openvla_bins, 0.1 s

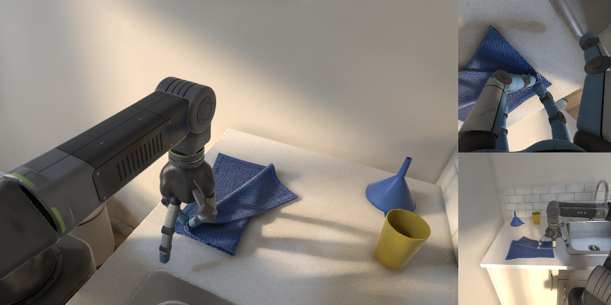R -80 135 599, -5 82 57, -93 -24 27, 0, tips 0 -9 142, 90 0 145, 0 7 141, -90 0 145. Camera 1414, 5 -82 -57

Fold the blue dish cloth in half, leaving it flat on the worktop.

128 128 129 127 128 128 0 128 119 134 135 128 124 128 140 137 121 128 124
